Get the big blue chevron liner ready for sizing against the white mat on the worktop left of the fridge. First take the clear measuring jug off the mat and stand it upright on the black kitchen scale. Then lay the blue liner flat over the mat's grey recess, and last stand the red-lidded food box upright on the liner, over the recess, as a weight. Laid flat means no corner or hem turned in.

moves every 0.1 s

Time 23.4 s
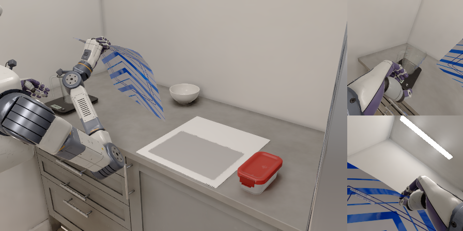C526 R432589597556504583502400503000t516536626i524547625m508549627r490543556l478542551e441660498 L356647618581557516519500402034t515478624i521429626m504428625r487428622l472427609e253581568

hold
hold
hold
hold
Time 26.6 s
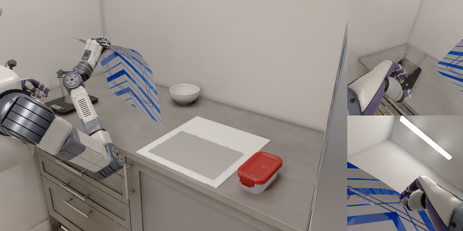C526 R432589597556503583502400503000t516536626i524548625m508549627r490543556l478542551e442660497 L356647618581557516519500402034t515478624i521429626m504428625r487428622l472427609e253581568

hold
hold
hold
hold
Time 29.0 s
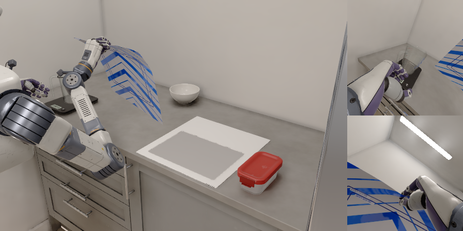C526 R432589597556503583502400503000t516536626i524547625m508549627r490543556l478542551e442660497 L356647618581557516519500402034t515478624i521429626m504428625r487428622l472427609e253581568

R509499494
R519499488
R532500481e525501479
R541500476e541493472
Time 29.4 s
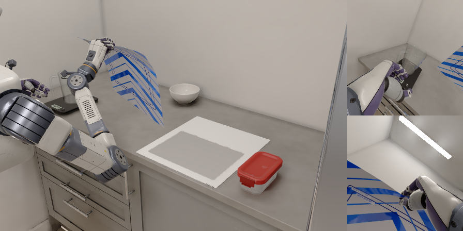C526 R439589593556503583502400503000t516536626i524548625m508549627r490543556l478542551e447661493 L356647618581557516519500402034t515478624i521429626m504428625r487428622l472427609e253581568

R548499472e545491465
R551499470500501500500e540492461
R550499470
R550499470
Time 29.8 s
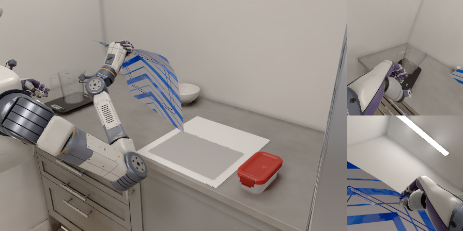C526 R459589581556503583502400503000t516536626i524548625m508549627r490543556l478542551e463658478 L356647618581557516519500402034t515478624i521429626m504428625r487428622l472427609e253581568

R550500470
R551500470500501500500
R551499470
R552499470
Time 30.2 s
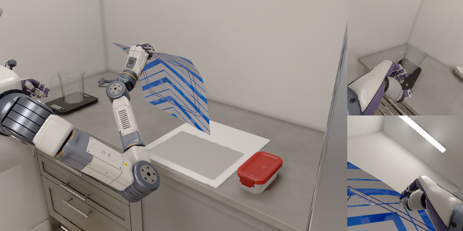C526 R479589569557504582502400503000t516536626i524547625m508549627r490543556l478542551e473654459 L356647618581557516519500402034t515478624i521429626m504428625r487428622l472427609e253581568

R551499470e512490456
R551500470500501500500
R551500470
R550501470
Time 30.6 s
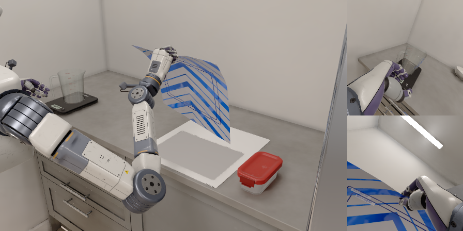C526 R499589557557504582502400503000t516536626i524547625m508549627r490543556l478542551e477649442 L356647618581557516519500402034t515478624i521429626m504428625r487428622l472427609e253581568

R546507469e496499468
R539515469500501500500e488509472
R522529471
R504539475
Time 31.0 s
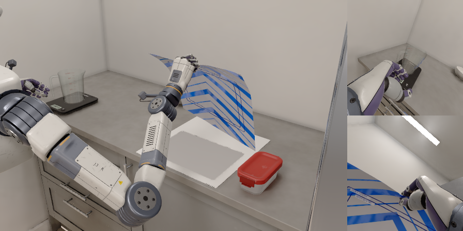C526 R515595544558504582502400503000t516536626i524547625m508549627r490543556l478542551e473651430 L356647618581557516519500402034t515478624i521429626m504428625r487428622l472427609e253581568

R489545477
R482545477e456533480
R478543473
R476543469
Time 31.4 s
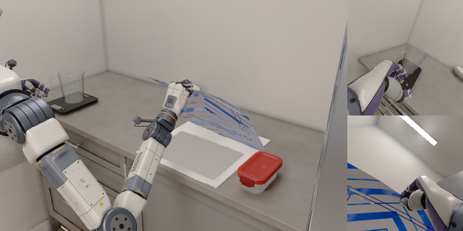C526 R509613534558504581502400504000t516536626i524547625m508549627r490543556l478542551e456663420 L356647618581557516519500402034t515478624i521429626m504428625r487428622l472427609e253581568

R475541468
R475544470
R476546473500500501500
R478548475498500502500e486484467
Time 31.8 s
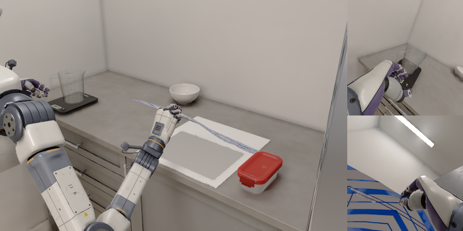C526 R499631522558504581502400504000t516536626i524547625m508549627r490543556l478542551e448659403 L356647618581557516519500402034t515478624i521429626m504428625r487428622l472427609e253581568

R481549477495500504500
R484551479492500505500
R486551482493500505500
R488550485495500504500
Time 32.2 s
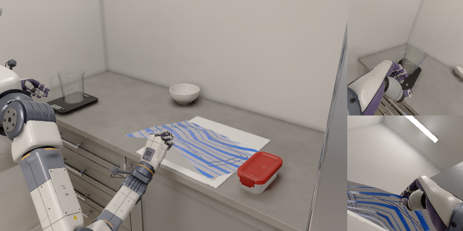C526 R492651513557515581508401512000t516536626i524547625m508549627r490543556l478542551e442654393 L356647618581557516519500402034t515478624i521429626m504428625r487428622l472427609e253581568

R490548489
R493544491
R495537494
R497531496e501505506
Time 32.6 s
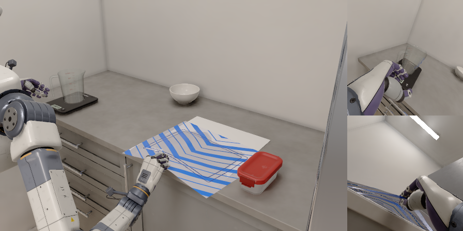C526 R489669509557517580510401514000t516536626i524547625m508549627r490543556l478542551e439656393 L356647618581557516519500402034t515478624i521429626m504428625r487428622l472427609e253581568

R498525499e502505506
R499520499e501505506
R500512500e499504503
R500505500e500501501
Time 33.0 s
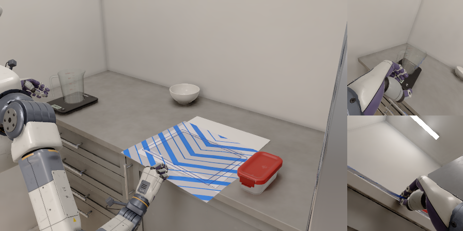C526 R488677509557517580510401514000t516536626i524547625m508550627r490543556l478542551e440658396 L356647618581557516519500402034t515478624i521429626m504428625r487428622l472427609e253581568

hold
L500500500
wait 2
Rt501524491m497489494
Rt500512495i500502500m498500497r500499502l500499501
Rt499490499i503521503m499518500r500499503l501498503
Rt499475499i502534501m499528500r500498508l500499505
